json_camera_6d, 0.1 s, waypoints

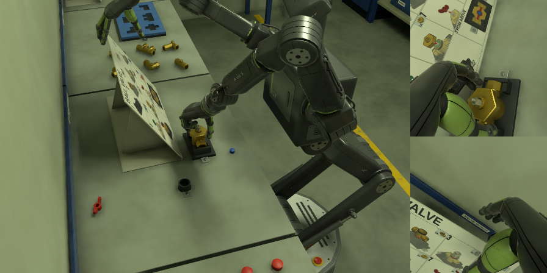R -251 -301 1252, 1 75 66, -96 19 -20, 96, tips 15 -12 123, 21 106 124, 4 106 125, -13 107 122, -28 104 102. L -20 -22 1335, 2 75 66, 81 37 -45, 66, tips 15 -6 124, 24 -87 126, 7 -88 126, -10 -40 66, -21 -39 60. Base. Camera 928, -1 -75 -66
{"right": {"position": [-0.251, -0.301, 1.252], "rotation": [0.277, 0.630, -0.726, -0.961, 0.189, -0.202], "gripper": 0.096, "thumb": [0.015, -0.012, 0.123], "index": [0.021, 0.106, 0.124], "middle": [0.004, 0.106, 0.125], "ring": [-0.013, 0.107, 0.122], "little": [-0.028, 0.104, 0.102]}, "left": {"position": [-0.020, -0.022, 1.335], "rotation": [0.581, -0.544, 0.605, 0.814, 0.373, -0.445], "gripper": 0.066, "thumb": [0.015, -0.006, 0.124], "index": [0.024, -0.087, 0.126], "middle": [0.007, -0.088, 0.126], "ring": [-0.010, -0.040, 0.066], "little": [-0.021, -0.039, 0.060]}, "base": [0.000, 0.000, 0.000]}

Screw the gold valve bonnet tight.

{"right": {"position": [-0.250, -0.302, 1.253], "rotation": [0.277, 0.630, -0.725, -0.961, 0.189, -0.203], "gripper": 0.096, "thumb": [0.015, -0.012, 0.123], "index": [0.021, 0.106, 0.124], "middle": [0.004, 0.106, 0.125], "ring": [-0.013, 0.107, 0.122], "little": [-0.028, 0.104, 0.102]}, "left": {"position": [-0.019, -0.022, 1.337], "rotation": [0.669, -0.498, 0.552, 0.743, 0.430, -0.513], "gripper": 0.054, "thumb": [0.015, -0.015, 0.124], "index": [0.024, -0.078, 0.126], "middle": [0.007, -0.078, 0.126], "ring": [-0.010, -0.041, 0.065], "little": [-0.021, -0.039, 0.060]}, "base": [0.000, 0.000, 0.000]}
